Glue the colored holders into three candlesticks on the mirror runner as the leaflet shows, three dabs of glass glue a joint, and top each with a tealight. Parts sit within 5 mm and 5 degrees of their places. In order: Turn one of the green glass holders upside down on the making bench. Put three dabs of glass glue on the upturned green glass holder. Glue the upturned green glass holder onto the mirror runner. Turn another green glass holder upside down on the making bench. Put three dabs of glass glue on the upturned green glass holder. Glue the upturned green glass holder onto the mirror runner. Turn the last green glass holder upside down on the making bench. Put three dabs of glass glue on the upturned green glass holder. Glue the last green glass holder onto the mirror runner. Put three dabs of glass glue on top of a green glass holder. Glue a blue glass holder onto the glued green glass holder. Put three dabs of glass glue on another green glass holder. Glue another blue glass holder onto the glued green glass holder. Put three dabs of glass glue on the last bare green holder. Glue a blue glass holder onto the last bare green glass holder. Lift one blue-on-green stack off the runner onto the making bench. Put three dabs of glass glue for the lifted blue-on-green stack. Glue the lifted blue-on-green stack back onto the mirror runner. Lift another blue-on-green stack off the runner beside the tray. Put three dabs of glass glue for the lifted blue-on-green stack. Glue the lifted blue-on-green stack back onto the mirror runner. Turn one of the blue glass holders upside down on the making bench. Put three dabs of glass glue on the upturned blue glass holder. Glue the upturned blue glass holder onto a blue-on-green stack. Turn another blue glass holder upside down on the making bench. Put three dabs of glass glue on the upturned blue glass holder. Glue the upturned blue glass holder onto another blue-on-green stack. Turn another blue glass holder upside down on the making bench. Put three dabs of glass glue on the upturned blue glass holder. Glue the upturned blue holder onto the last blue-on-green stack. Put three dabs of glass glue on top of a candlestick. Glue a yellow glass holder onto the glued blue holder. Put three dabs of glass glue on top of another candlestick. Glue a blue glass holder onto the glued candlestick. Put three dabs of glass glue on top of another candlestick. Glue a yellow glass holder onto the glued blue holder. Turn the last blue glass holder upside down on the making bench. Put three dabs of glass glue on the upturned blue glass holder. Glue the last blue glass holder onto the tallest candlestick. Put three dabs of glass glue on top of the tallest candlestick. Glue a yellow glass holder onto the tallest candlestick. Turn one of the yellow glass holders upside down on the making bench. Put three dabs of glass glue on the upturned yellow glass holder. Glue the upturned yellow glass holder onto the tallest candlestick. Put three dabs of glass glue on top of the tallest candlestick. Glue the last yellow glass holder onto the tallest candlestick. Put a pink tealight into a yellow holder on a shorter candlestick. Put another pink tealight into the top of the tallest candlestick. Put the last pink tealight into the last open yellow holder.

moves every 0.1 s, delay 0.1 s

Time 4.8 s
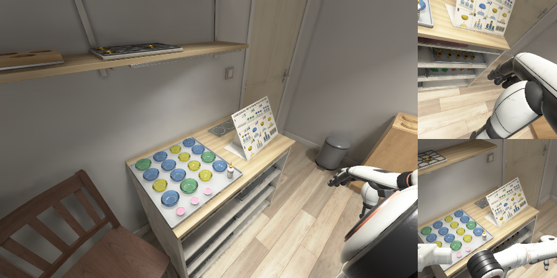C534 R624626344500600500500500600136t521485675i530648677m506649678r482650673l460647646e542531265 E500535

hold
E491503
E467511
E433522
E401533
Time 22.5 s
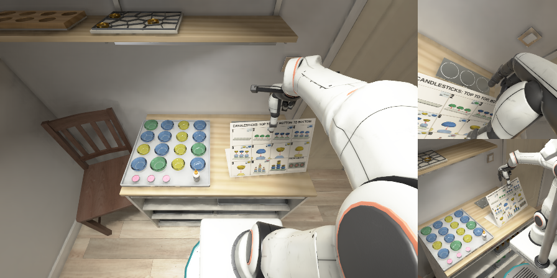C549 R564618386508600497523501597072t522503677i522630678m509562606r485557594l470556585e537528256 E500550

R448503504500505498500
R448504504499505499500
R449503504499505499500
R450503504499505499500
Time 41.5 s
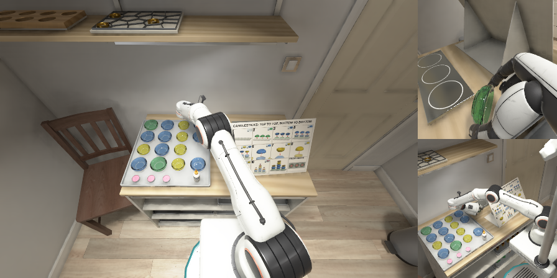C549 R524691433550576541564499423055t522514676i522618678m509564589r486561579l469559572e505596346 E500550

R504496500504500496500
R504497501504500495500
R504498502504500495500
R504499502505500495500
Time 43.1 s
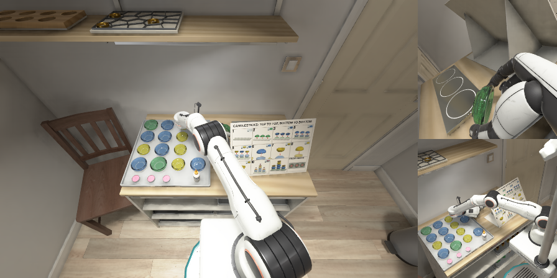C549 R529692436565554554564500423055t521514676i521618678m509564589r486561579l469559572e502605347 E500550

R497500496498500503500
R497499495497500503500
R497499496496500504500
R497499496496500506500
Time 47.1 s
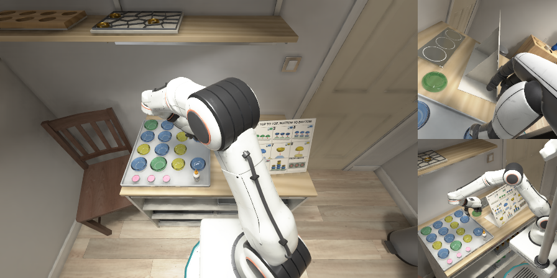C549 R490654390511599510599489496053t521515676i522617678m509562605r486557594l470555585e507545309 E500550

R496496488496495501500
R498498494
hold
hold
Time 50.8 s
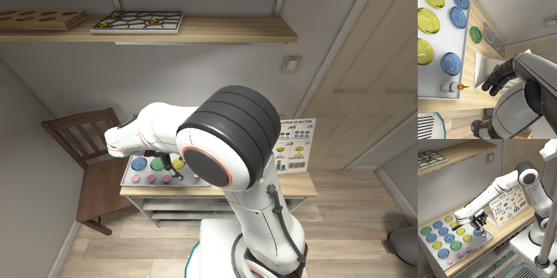C549 R478654345543584468553505585066t521523677i533610678m509610678r486557594l470556585e507536289 E500550

R497505489490487495500
R497505490491487495500
R497505489491486495500
R497506490490486494500
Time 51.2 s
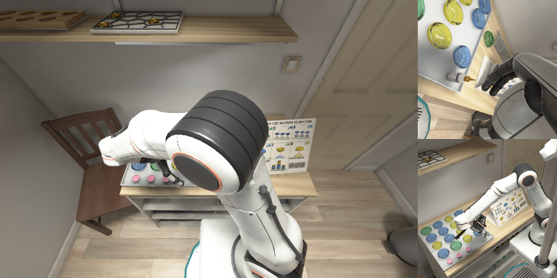C549 R476656341557575467535515593065t521523677i533610678m509610678r486557594l470556585e504538289 E500550

R497506491490487494500
R497506492491488494500
R498506492491487494500
R499506493490487494500
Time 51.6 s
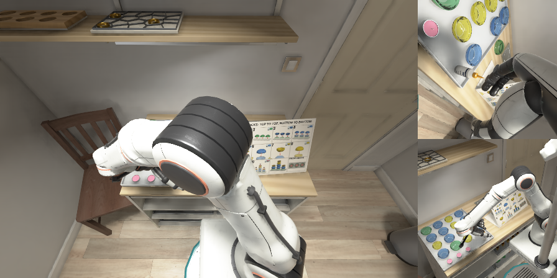C549 R475658337571564470517526595065t521523677i533610678m509610678r486557594l470556585e499540289 E500550

R500505493490487494500
R499505494491488494500
R499506494491488493500
R499506495490488493500
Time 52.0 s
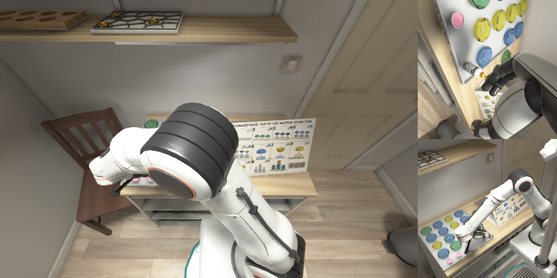C549 R475660334582552476502539592065t521523677i533610678m509610678r486557594l470556585e495542288 E500550

R500505495490488493500
R501504496490488493500
R502505496490488492500
R501505496490488492500
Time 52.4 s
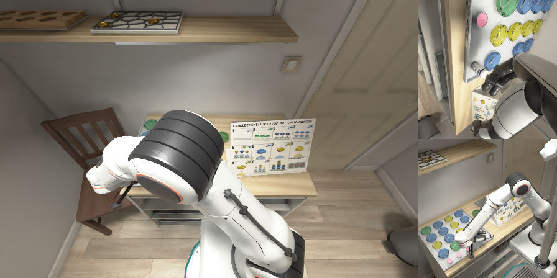C549 R475662333591538486491553584065t521523677i533610678m509610678r486557594l470556585e491545288 E500550

R501505496491488492500
R501505497490488492500
R502505497490488492500
R502504498490489492500
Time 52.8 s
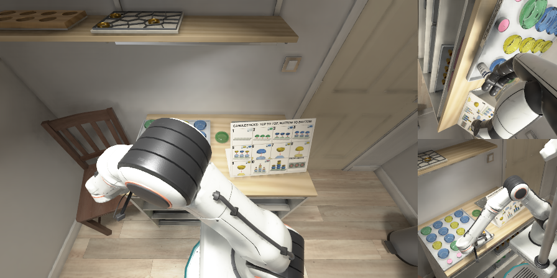C549 R475664332597525499484567572065t521523677i533610678m509610678r486557594l470556585e487548288 E500550

R502504499490489491500
R502504499490489491500
R502504499490490491500
R502503499490489491500
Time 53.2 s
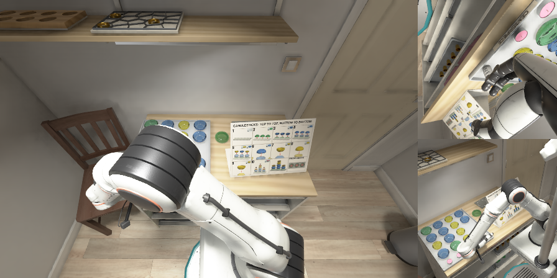C549 R476665333598512513483580558065t521523677i533610678m509610678r486557594l470556585e483550287 E500550

R502504499490489491500
R503504499490489491500
R503503501490490491500
R503503501489490490500
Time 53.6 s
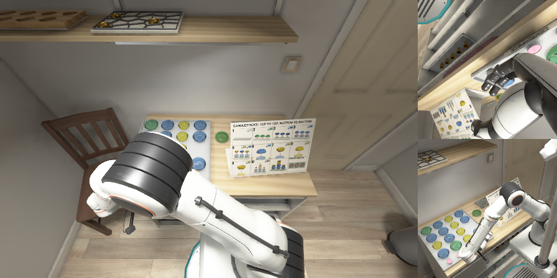C549 R476667333596501529486590542065t521523677i533610678m509610678r486557594l470556585e480553286 E500550

R503503501490490490500
R503503500490490490500
R503503500490491490500
R503502501490491490500
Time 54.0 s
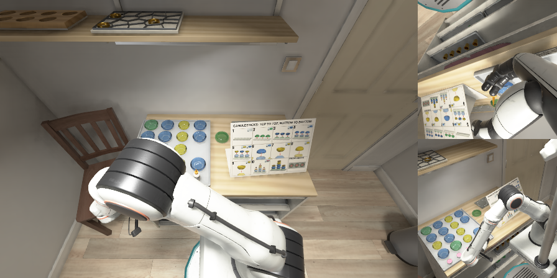C549 R477668335589492544496597526065t521523677i533610678m509610678r486557594l470556585e477556286 E500550

R503502502490491490500
R503502502489491490500
R503503501489491490500
R503503501489491489500
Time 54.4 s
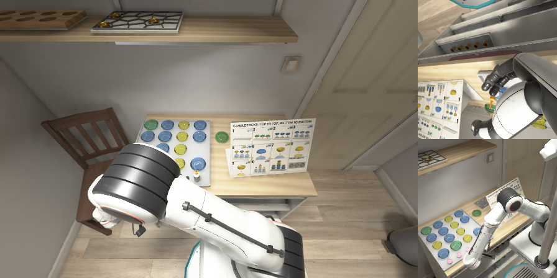C549 R477669336580487558509599510065t521523677i533610678m509610678r486557594l470556585e475558285 E500550

R502503501489491489500
R502502502490492489500
R503502502490492489500
R503503502489492489500
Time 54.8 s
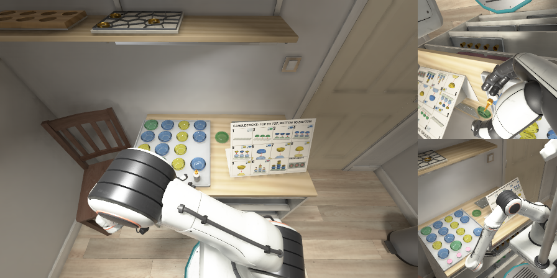C549 R477670337569485571526597496065t521523677i533610678m509610678r486557594l470556585e473560284 E500550

R503503501489491489500
R504503501489491489500
R504503502490492489500
R503503502490493489500
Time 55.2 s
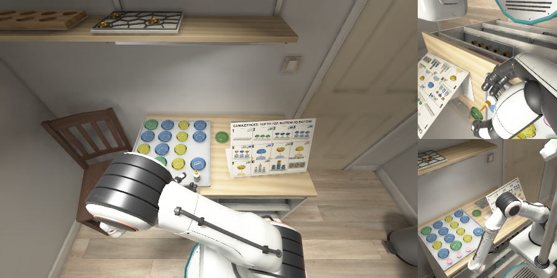C549 R477672339556487582543589485065t521523677i533610678m509610678r486557594l470556585e472562283 E500550

R503503501489493489500
R504503501489492489500
R505503501489493488500
R505503501489493488500
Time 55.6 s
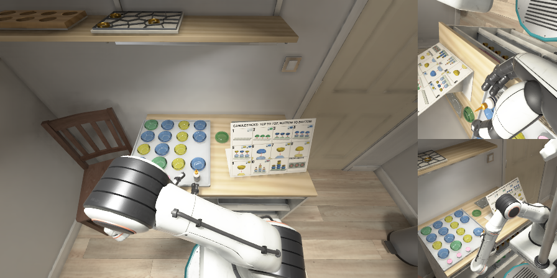C549 R478674340544492589560577477065t521523677i533610678m509610678r486557594l470556585e470563283 E500550

R504503501489493488500
R504502501490493489500
R504503501490493489500
R504504501489494488500
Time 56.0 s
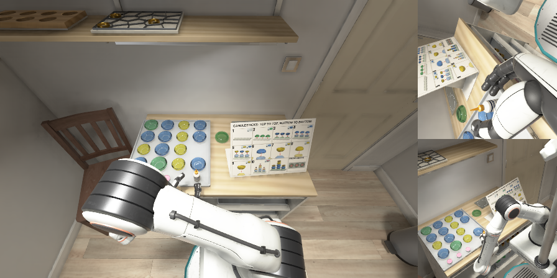C549 R479676340533501594575560473065t521523677i533610678m509610678r486557594l470556585e469564282 E500550

R505504501489494488500
R505504500489494488500
R505505500489494488500
R505505500489494488500
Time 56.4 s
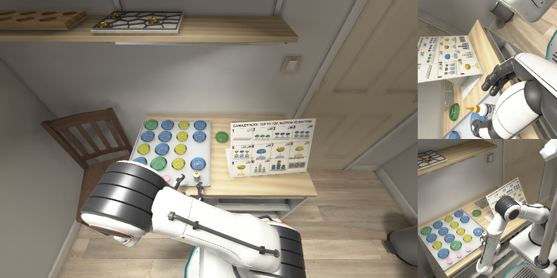C549 R480678341525512596587540472065t521523677i533610678m509610678r486557594l470556585e469565282 E500550

R506504500489494488500
R506504499489494488500
R506504499490494488500
R505503500493496492500
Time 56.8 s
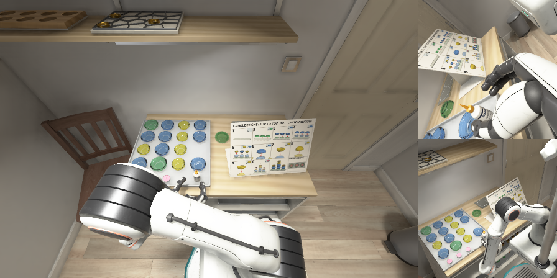C549 R482681341519525595595518476065t521523677i533610678m509610678r486557594l470556585e468566281 E500550

R503501500497499497500
hold
hold
hold
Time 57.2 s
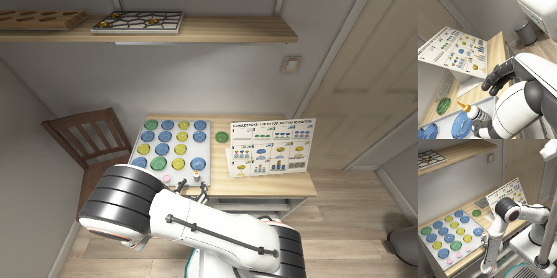C549 R482682340518530594597510479065t521523677i533610678m509610678r486557594l470556585e468566281 E500550

hold
hold
R501500501
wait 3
R501500499497498496500
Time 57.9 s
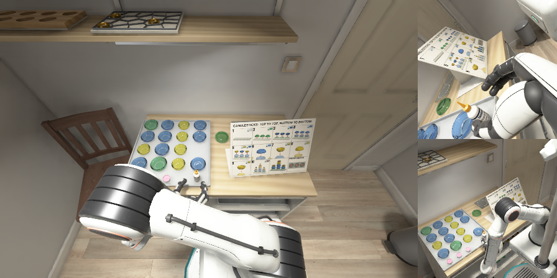C549 R483683341518529594597510478065t521523677i533610678m509610678r486557594l470556585e468566281 E500550

R501500499494496493500
R502500499494497494500
R502500500496498496500
hold
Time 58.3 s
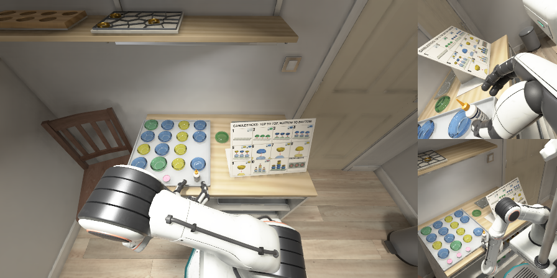C549 R483683340517534592598501482065t521523677i533610678m509610678r486557594l470556585e468566281 E500550

R501500500
hold
R501500500
hold
R501501502
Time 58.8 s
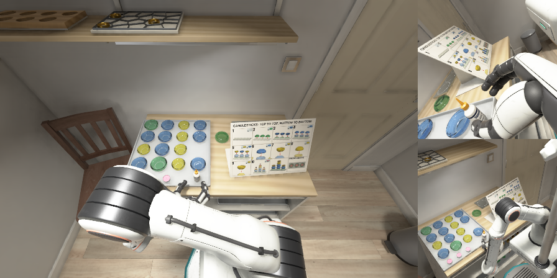C549 R483683340516535592598499483065t521523677i533610678m509610678r486557594l470556585e468566280 E500550

R501502504
R501503505
R502502505
R502502505
